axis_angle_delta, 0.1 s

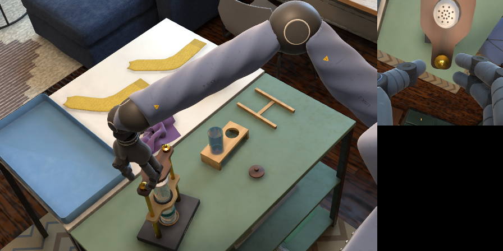R 682 329 363, 1 0 -100, -83 -56 -1, 41, tips 0 -33 177, 15 31 178, -15 31 178. Camera -234 614 1576, 60 -31 -73, -56 -82 -11

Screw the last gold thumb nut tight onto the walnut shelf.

position: -0.1 0.1 0.0; rotation: 0.00 0.00 1.00 20.2; gripper: 4.2; thumb: 0.0 0.0 0.0; index: 0.0 0.1 0.0; middle: 0.0 0.0 0.0
